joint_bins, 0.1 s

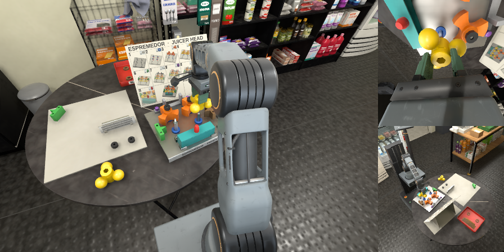R joints 12 27 86 0 67 70, 548 -101 182, 0 0 -100, 99 15 0, 40. Torso joints 380. Base. Head -20 49. Camera 14 140 665, 62 -23 -75, -34 -94 0

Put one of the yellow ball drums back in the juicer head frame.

128 129 129 128 126 128 0 128 128 128 128 128 128
